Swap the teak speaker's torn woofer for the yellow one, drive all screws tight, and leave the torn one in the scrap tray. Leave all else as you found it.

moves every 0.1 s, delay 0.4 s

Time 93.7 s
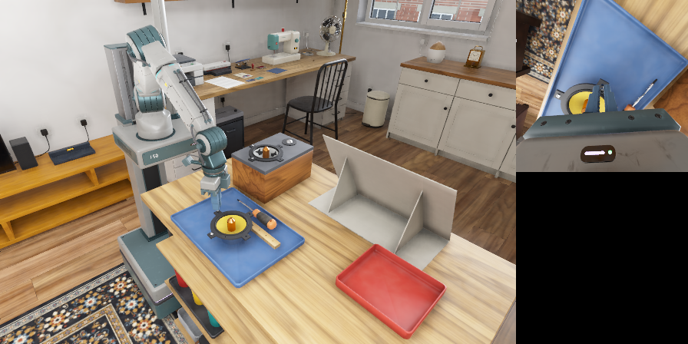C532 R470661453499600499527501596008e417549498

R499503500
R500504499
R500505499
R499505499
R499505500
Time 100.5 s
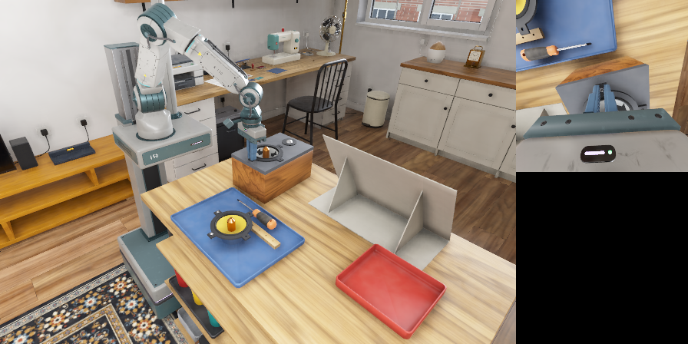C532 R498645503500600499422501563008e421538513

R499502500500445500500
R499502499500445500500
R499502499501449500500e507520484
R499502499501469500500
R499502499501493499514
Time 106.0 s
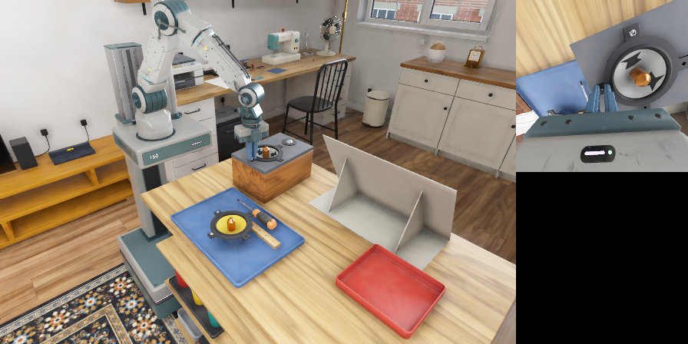C532 R497645503499600500577501564008e429533527

R499501499501446499500
R500501499501446499500
R500501500500445500500e504512484
R499501500500445500500
R499501500501445499500
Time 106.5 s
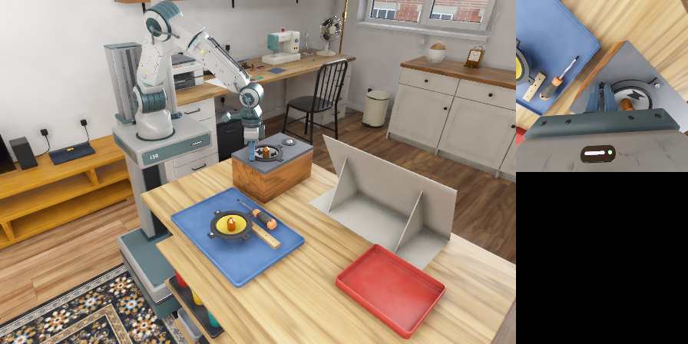C532 R498645503499600499484501599008e424535519

R499501500501445499500
R499501500500445500500
R499501500500446500500
R499501500501446500500
R499501500501445500500
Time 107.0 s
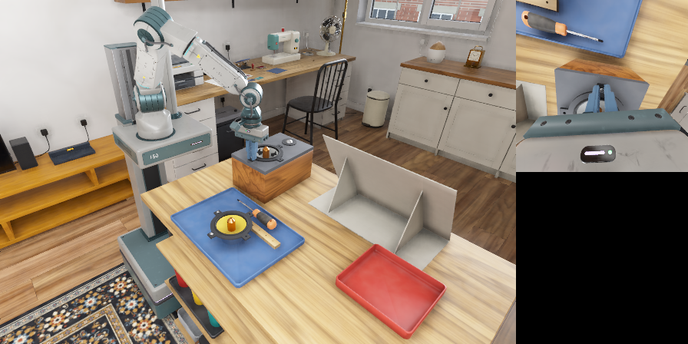C532 R498645503501600499407501536008e419540509

R499501500501449500500e508519485
R499501500500468500500
R499501500500493499514
R499502500501522499506
R499502499501544500500
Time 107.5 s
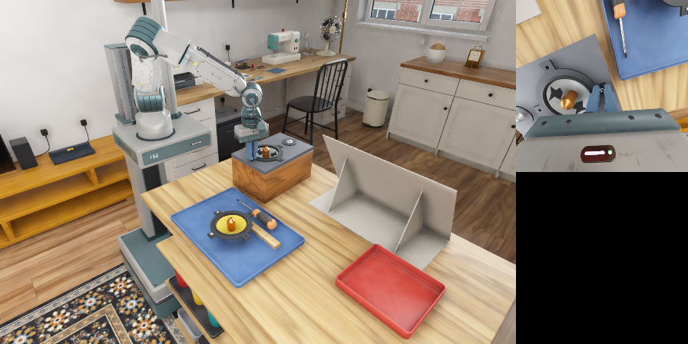C532 R498645504501600500422500438008e414547499

R499501498500553500500
R498501499500555500500
R498501500500555500500
R499501499500555500500e522494519
R499501499501555500500
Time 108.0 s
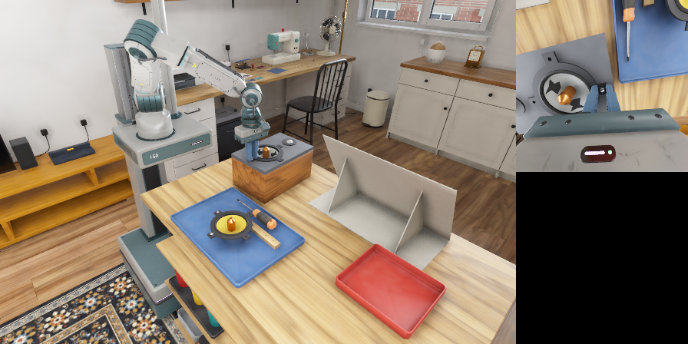C532 R499645504501600500408501460014e416543504

R499501499501555500500
R499501499500554500500
R499501499500554500500
R498501499500555500500
R498501499500555500500
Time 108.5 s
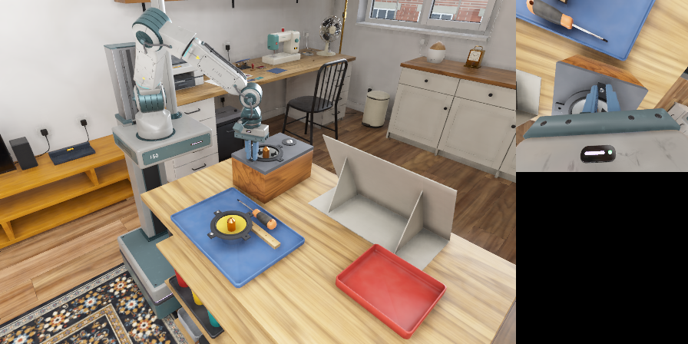C532 R498645503501600499420501560014e421537513

R499501500500554500500
R500501500501554500500
R499501499501555500500
R499501499500555500500
R499501499500555500500e518502516
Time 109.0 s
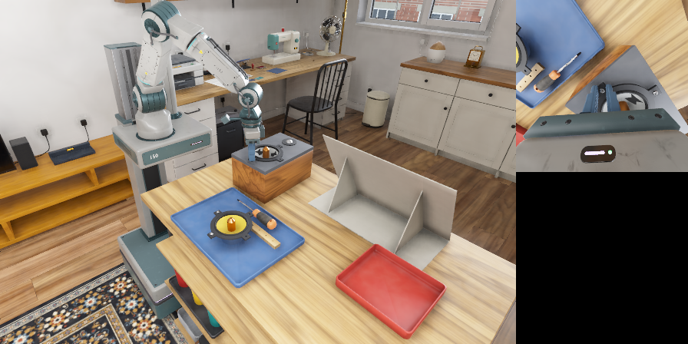C532 R497645503500600499511501599014e426533523

R499501499500555500500
R499501499500554500500
R499501500500554500500
R499501499500555500500
R499501498500555500500
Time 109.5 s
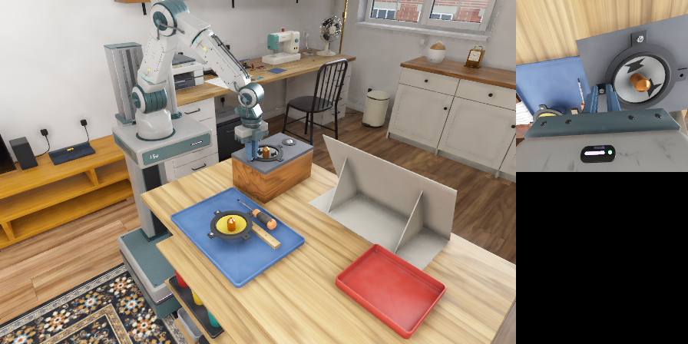C532 R497645504499600500595501531014e430532530

R499501498500555500500
R499501499500554500500
R499501499500554500500
R499501498500555500500
R499501498500555500500
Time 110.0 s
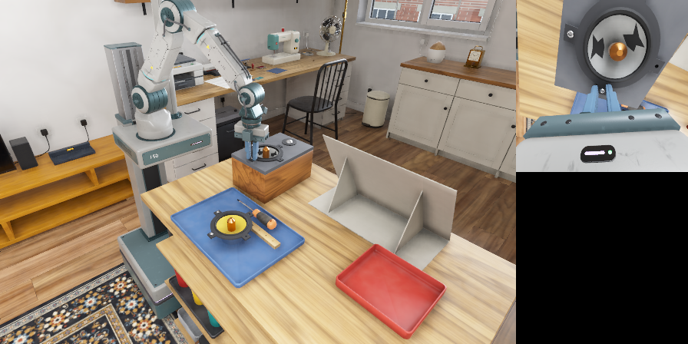C532 R497645504499600501575501433014e435531538

R499501499500551500500e514505515
R499501499500531500500
R499501499500511500500
hold
hold
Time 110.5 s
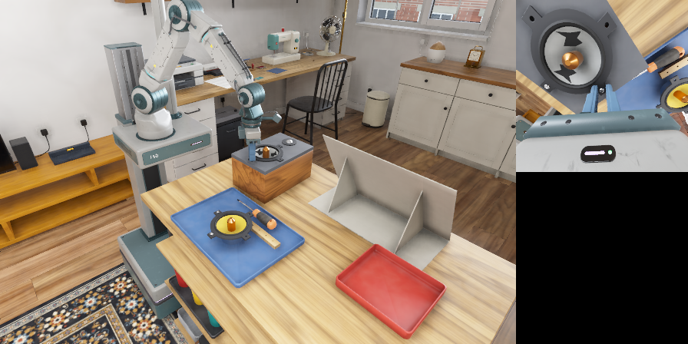C532 R498645504500600501491501400014e439532544

R499501498500476500493
R499501498500453499500
R499501499500446499500
R499501499500445500500
R499501499500445501497
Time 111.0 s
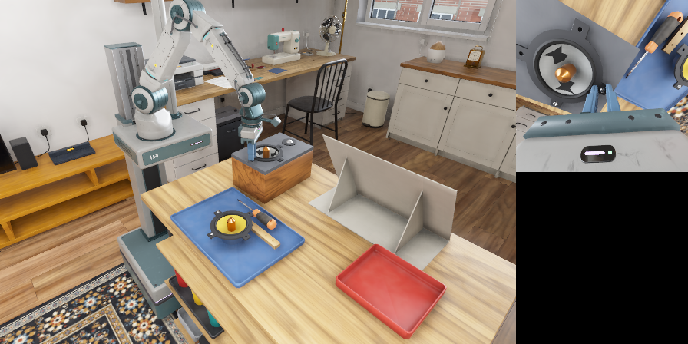C532 R498645505500600501477501403014e439532543

R499501499500445500500
R499501499501445500500
R499501499501445500500
R499501498500445500500
R499501498500445499500
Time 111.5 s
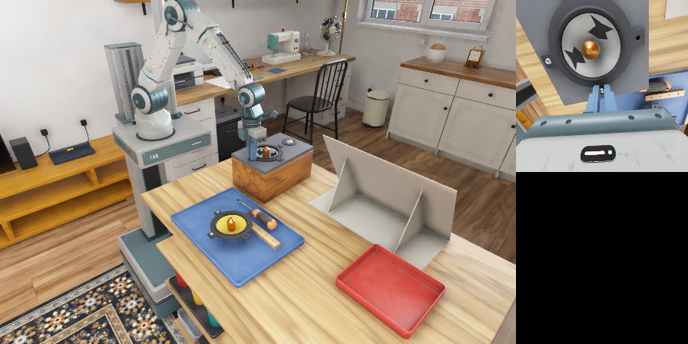C532 R497645505499600501572501430008e435531537

R499501498500446500500
R499501498500446500500e502506488
R499501498500445500500
R500501498501445500500
R500501498500445500500
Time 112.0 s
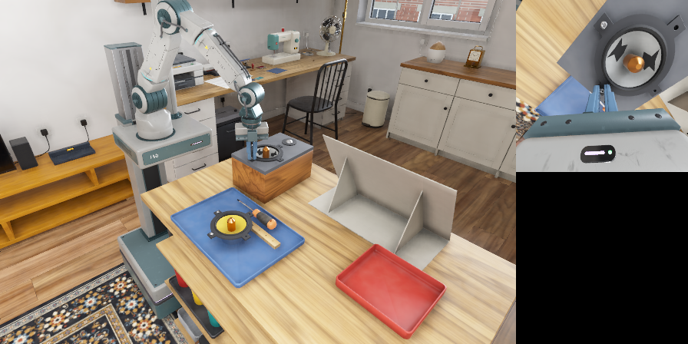C532 R497645504499600500596501527008e430532530

R500501499500445499500
R500501499500445499500
R500501499500446500500
R500501499500446500500
R500502499500445500500e503513483
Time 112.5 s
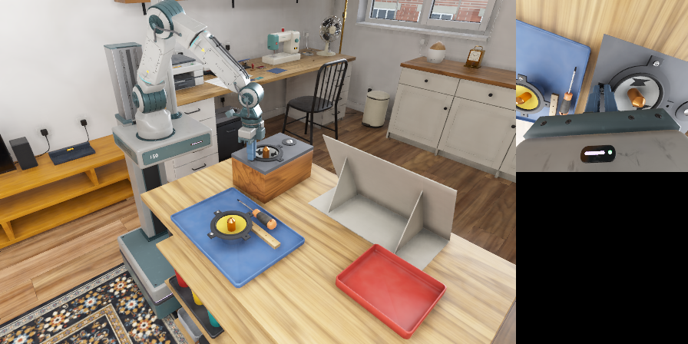C532 R497645503499600499525501597008e426534522

R500501499500445500500
R500501499501445500500
R500501499501445500500
R500501499501445499500
R499501500500445499500
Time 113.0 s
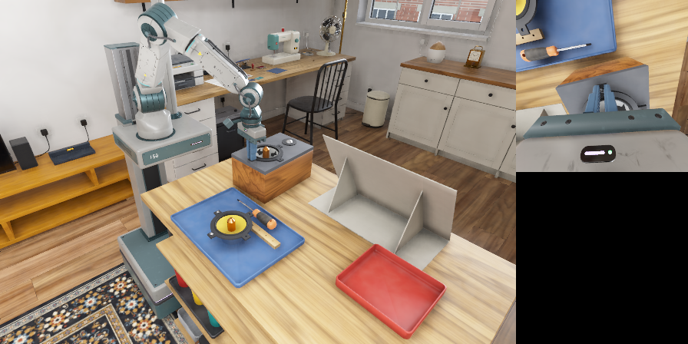C532 R498645503500600498422501563008e421538513

R499501500500445499500
R499501500500446500500
R499501500501450500500
R498501500501468500500
R498501499500492500507e514508499
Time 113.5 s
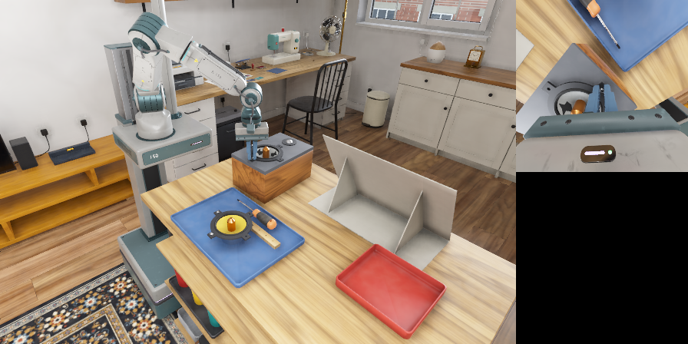C532 R498645504501600499404501474008e416544503

R498501500500522500500
R499501500501545500500
R499501499501553500500
R499501499500555500500
R499500499500555500500
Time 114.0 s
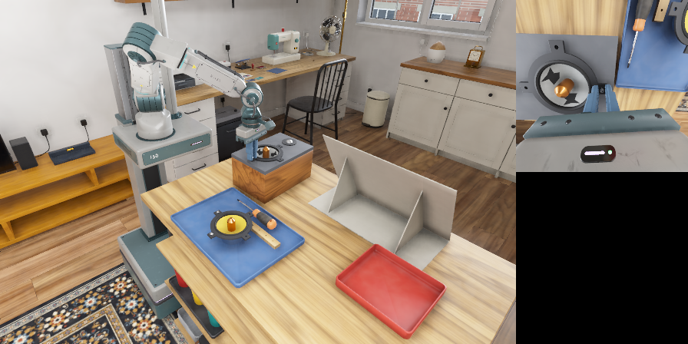C532 R498645504501600500430501429015e414547499

R499500499500555500500
R499501499500555500500
R498501499500554500500e521495519
R498501499500554500500
R498501499500555500500
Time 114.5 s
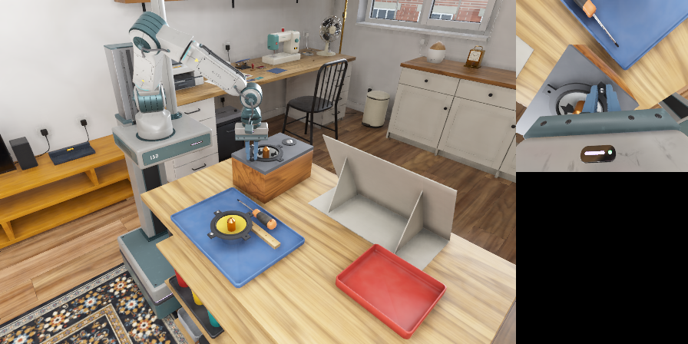C532 R498645504501600500402501521015e419539510

R499501499500555500500
R499501499500555500500
R499500499500554500500
R499500499500554500500
R499501499501555500500
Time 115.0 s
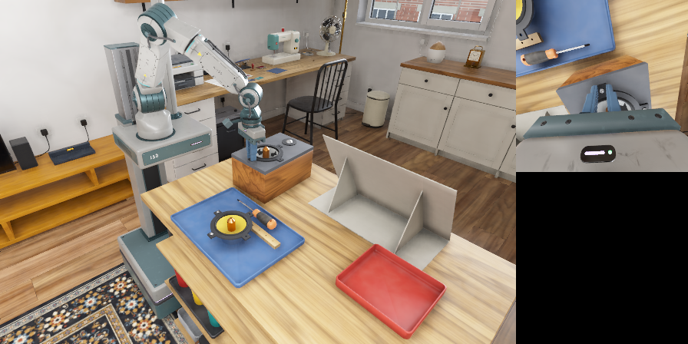C532 R498645503500600499480501598015e424535519

R499501499501555500500
R499500499500554500500
R499500499500554500500e517501516
R499501499500555500500
R499502498500555500500
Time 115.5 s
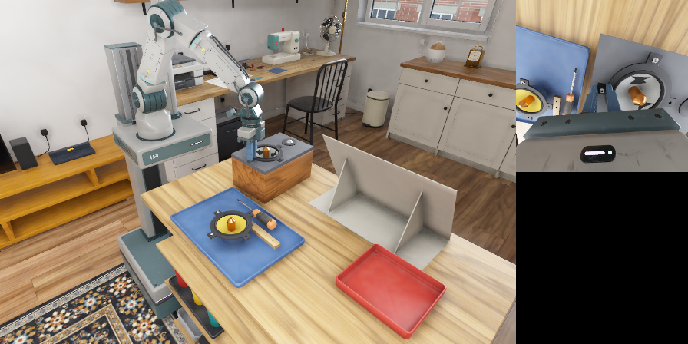C532 R497645503499600500567501574015e429532527

R499501500500555500500
R499501500500555500500
R499501499500554500500
R499501499500554500500
R498501499500555500500
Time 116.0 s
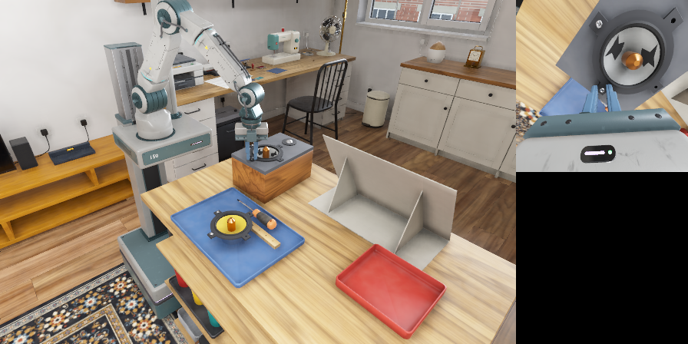C532 R497645504499600501598501480015e433531534

R498501499500555500500
R499501499500554500500e515505516
R499501499500551500500
R499501498500532500500
R499501499500511500500
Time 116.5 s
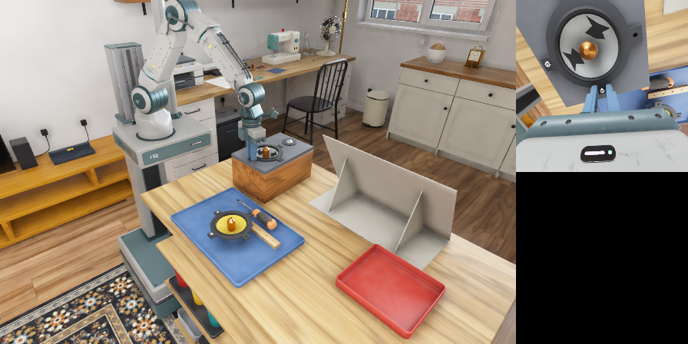C532 R497645505500600501532501405015e438531542

hold
hold
R499501498500476500493
R499501498500453500500
R499501499500445500500
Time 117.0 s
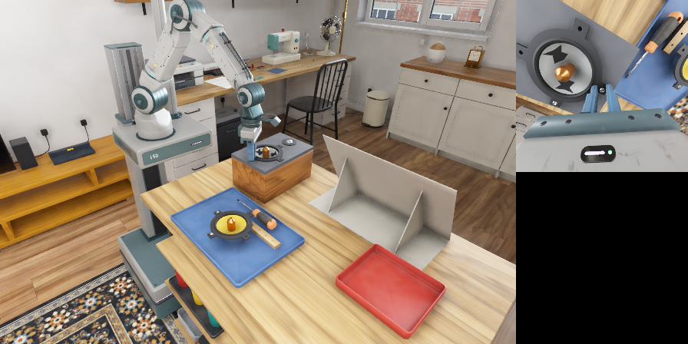C532 R498645505501600501473501404015e439532544

R499501499500445500497
R499501499500445500500
R499501499501445500500
R499501499501446500500
R499501499500446500500
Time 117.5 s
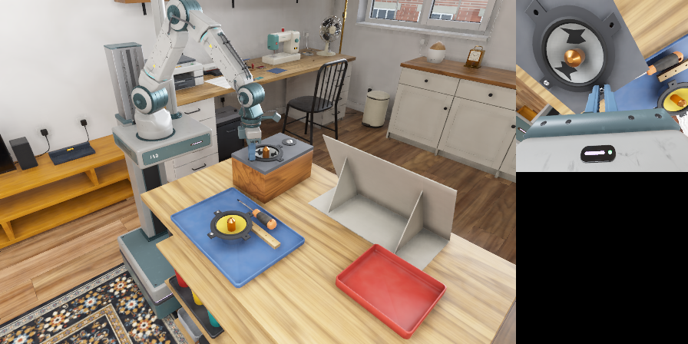C532 R497645504500600501538501407008e436531540

R499501499500445500500
R499501499501445500500e501506488
R499502499501445500500
R499502499500445500500
R499502500500445500500
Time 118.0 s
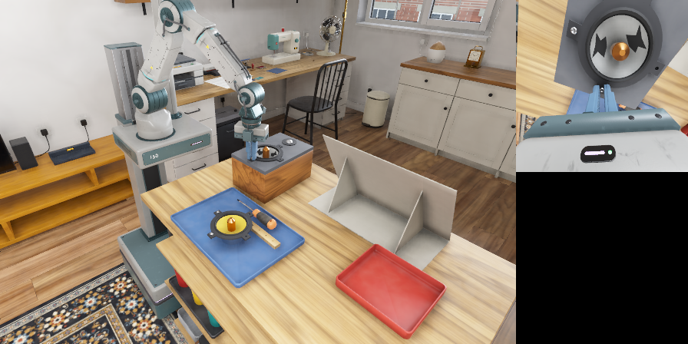C532 R497645504499600500600501496008e432531533

R498502500501445500500
R498501500501446500500
R498501500500446500500
R498502500500445500500e504509486
R498502500500445500500
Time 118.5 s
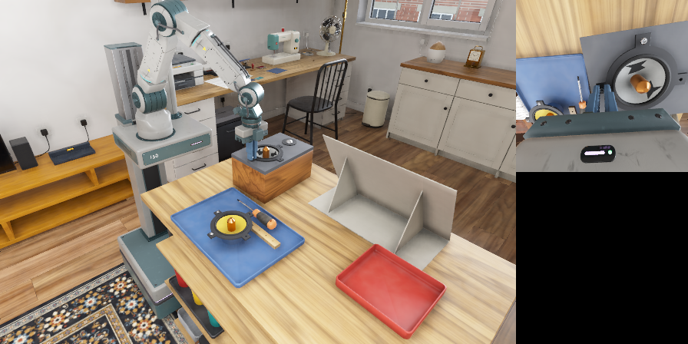C532 R497645503499600499562501579008e427533525

R498502499500445500500
R498502499500445501500
R498502499500446501500
R499502499501446500500
R499502499501445500500e504516482
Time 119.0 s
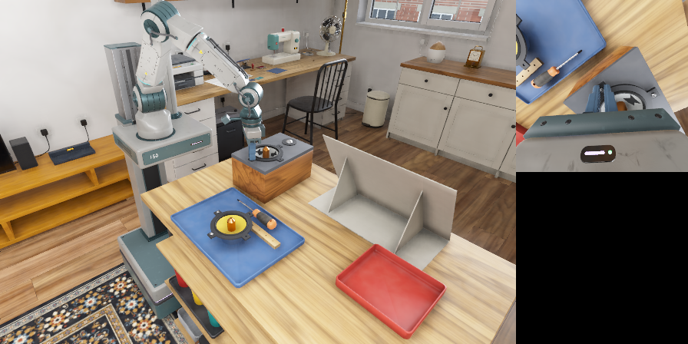C532 R498645503501600498463502593008e423535517

R499502499500445500500
R499502499500445500500
R499502499500445500500
R499502499500445500500
R499502499501449500500
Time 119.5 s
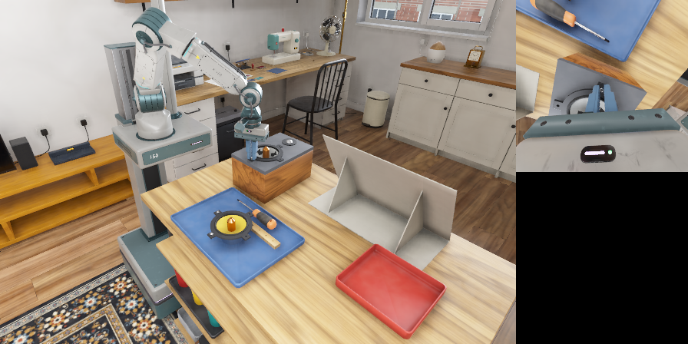C532 R498645504501600499401501515008e418541507

R499502499501469500500e511515490
R499502499500493499507
R500503499500522499500
R500503499501545500500
R499501500501553500500
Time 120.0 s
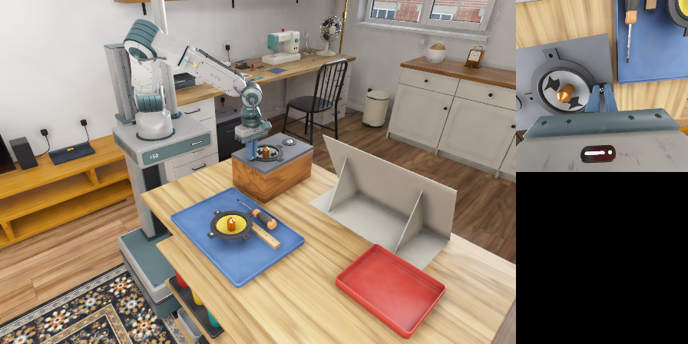C532 R498645504501600500432501427008e414548498

R499501500500555500500
R498500499500555500500
R499500499500555500500
R499500499500555500500e522495520
R499501499500555500500
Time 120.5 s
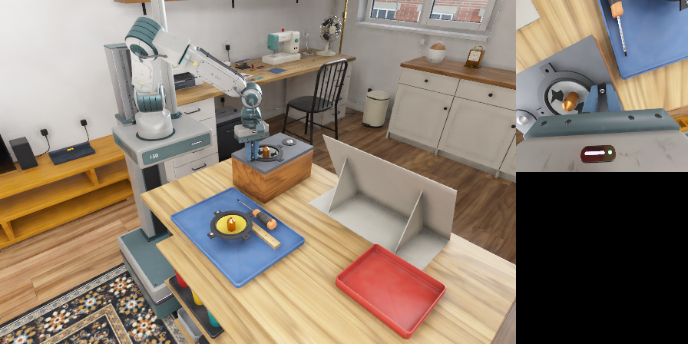C532 R499645504501600500402501480015e417542505

R499501498500555500500
R499501499501554500500
R499501499501554500500
R499501499500555500500
R498501499500555500500
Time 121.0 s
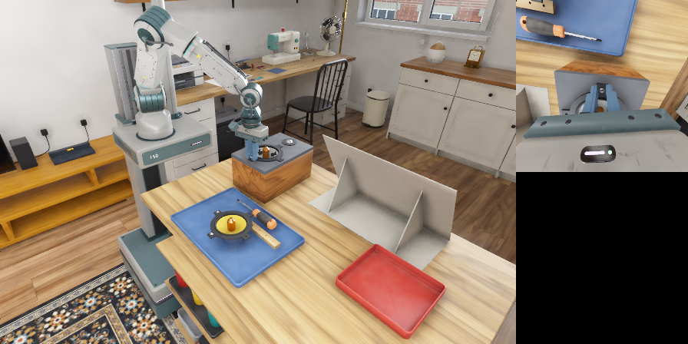C532 R498645503501600499434501575015e422536515

R498500500500554500500
R499500499500554500500
R499501499500555500500
R499501499501555500500
R499501499501554500500e517502514
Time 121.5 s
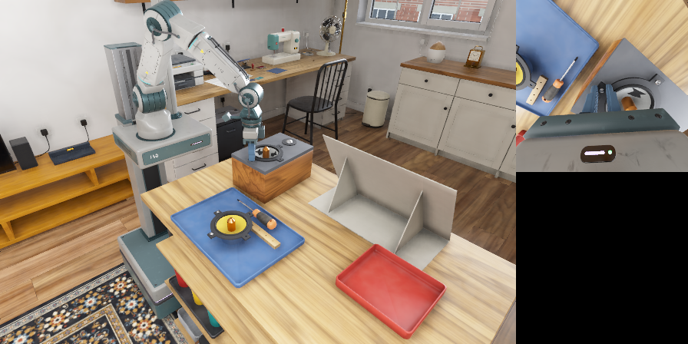C532 R497645503500600499531501595015e427533524

R499501498500554500500
R499501499500555500500
R499501500500555500500
R499501499500555500500
R499501499500555500500
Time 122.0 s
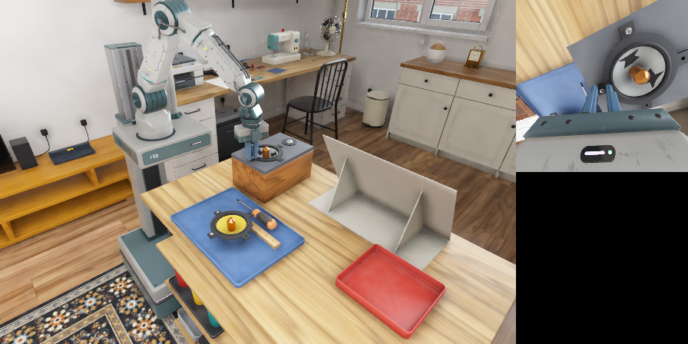C532 R497645504499600500598501522015e431532531

R499501499500554500500
R498500499500554500500
R498500498500555500500
R499501499500555500500
R500502499500551500500e515505515
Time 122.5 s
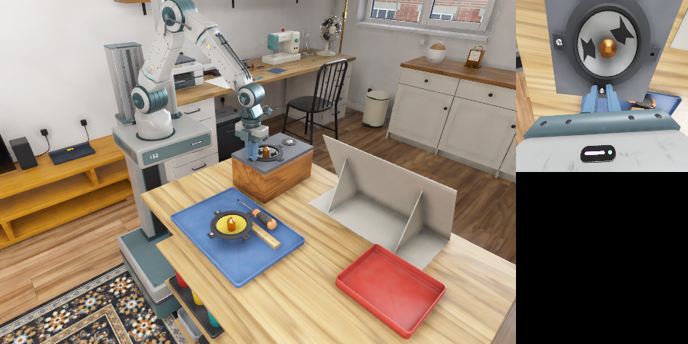C532 R497645505500600501567501426015e436531539

R499501499500531500500
R498501498500511500500
hold
hold
R499502499500476500493
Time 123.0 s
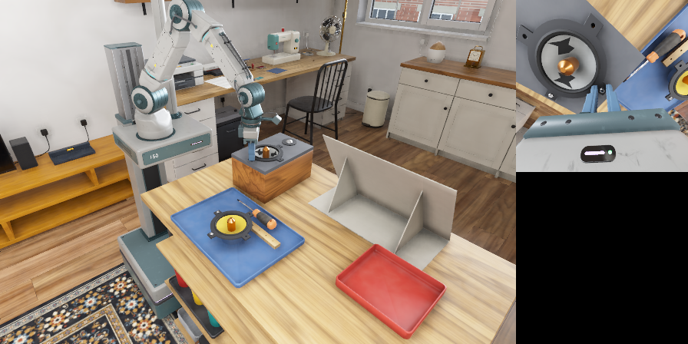C532 R498645505501600501477501403015e439532544

R499502499500453500500
R499501499500445500497
R499501499500445500500
R499501499501445500500
R499501499501445500500
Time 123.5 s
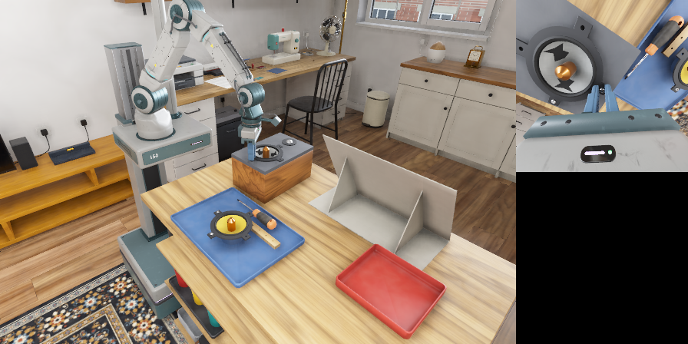C532 R498645505500600501497501400009e438531542

R499501499500446500500
R499501499500446500500
R499501499501445500500
R499501499501445500500
R499501499500445500500
